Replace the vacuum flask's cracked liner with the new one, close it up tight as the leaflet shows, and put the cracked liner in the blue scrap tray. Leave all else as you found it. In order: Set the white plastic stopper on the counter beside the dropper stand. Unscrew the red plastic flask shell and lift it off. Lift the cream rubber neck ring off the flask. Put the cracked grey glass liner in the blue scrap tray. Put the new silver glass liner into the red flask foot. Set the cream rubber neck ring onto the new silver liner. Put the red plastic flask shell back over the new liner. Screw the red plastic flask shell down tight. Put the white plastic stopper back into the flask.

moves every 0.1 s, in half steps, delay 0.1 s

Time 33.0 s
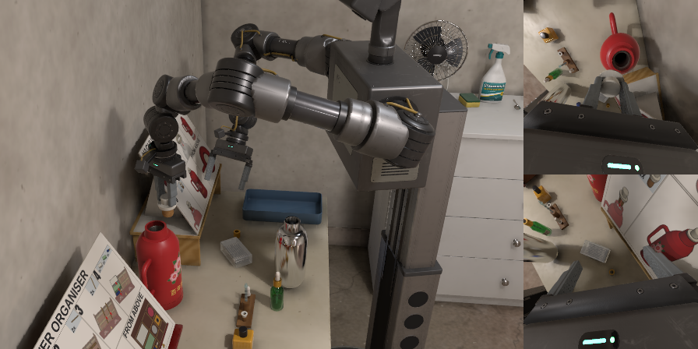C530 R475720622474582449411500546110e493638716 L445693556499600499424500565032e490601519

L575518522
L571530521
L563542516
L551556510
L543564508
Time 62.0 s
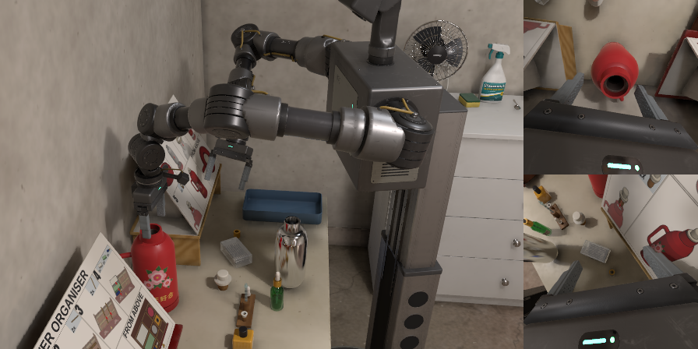C530 R475720622474582449411500546110e493638716 L435709552500600501476501403091e486616524

L497496500500544500500e500502500
L497496500501544501500
L499500499501542501500
L497502497500544500500e500502500
L498502496500544500500
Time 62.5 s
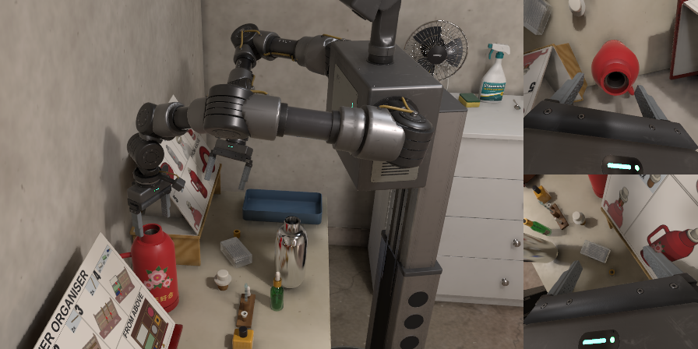C530 R475720622474582449411500546110e493638716 L434709551500600501441501420091e486616523

L499500499500544500500
L500500497500542500503e501498499
L499498499500542500500
L498500496500542500497e500508497
L497498497499544501500
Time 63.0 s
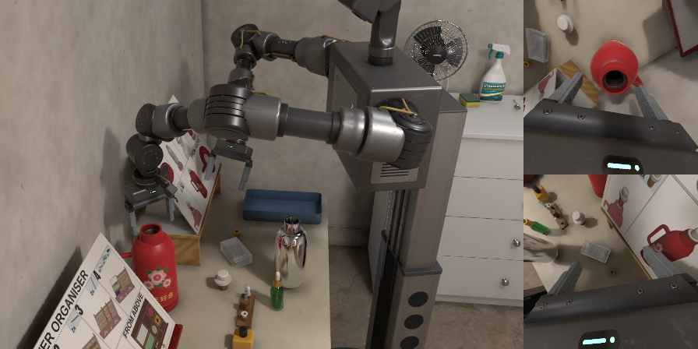C530 R475720622474582449411500546110e493638716 L433709551500600501416501446094e486616524

L500502497500544500495
L500500497500544500500e500500497
L500500497500542500500
L500498497500542500500
L498498496500544500500e499498499
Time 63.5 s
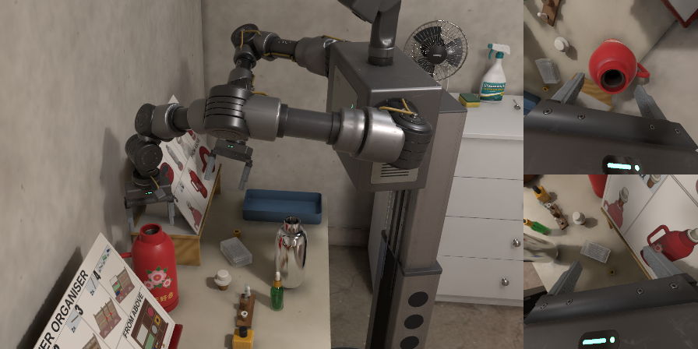C530 R475720622474582449411500546110e493638716 L433709550500600500402500478089e486616524

L499498499501544501503
L499500499500542500500e498508496
L497502497500542500500
L499502499500544500494
L499502499500544500500
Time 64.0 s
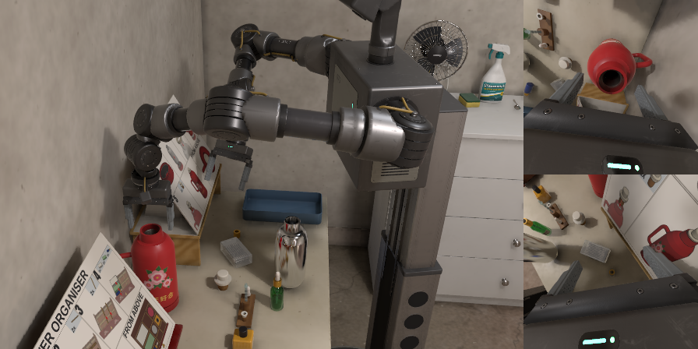C530 R475720622474582449411500546110e493638716 L433709550500600501401500510092e486617523

L500508500500544500493
L500508500500542500500
L499510499500542500500
L500508497499538501500
L500508500501532501500
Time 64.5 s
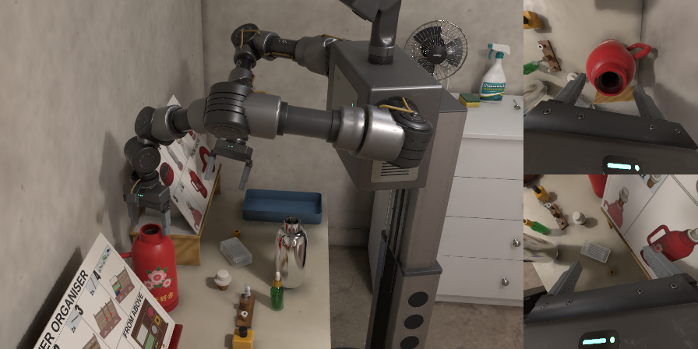C530 R475720622474582449411500546110e493638716 L432711550500600500412500547085e486616525

L500504500501524501500
L501504499500516500500
L501502499500510500500
hold
hold
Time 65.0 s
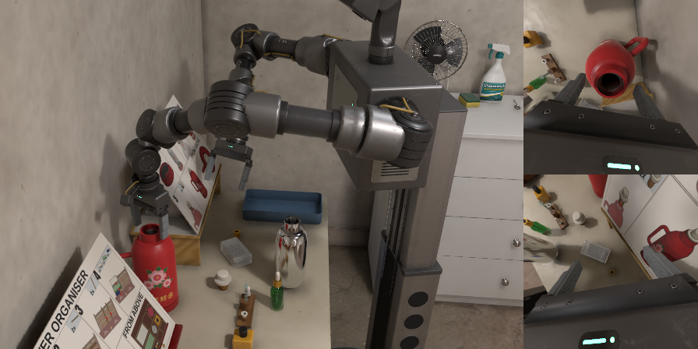C530 R475720622474582449411500546110e493638716 L432712550500600501419499558085e486615525

L500502500500500500497
L503504500500500500494
L503508500500502500500
L503512500500502500497
L501514501497504500500
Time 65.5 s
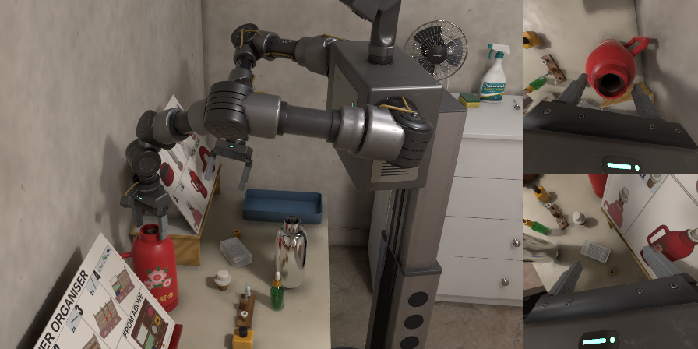C530 R475720622474582449411500546110e493638716 L433713550500600501419500559076e486616525

L501514501
L500510503
L500506500500502500500
hold
L501500499500502500503
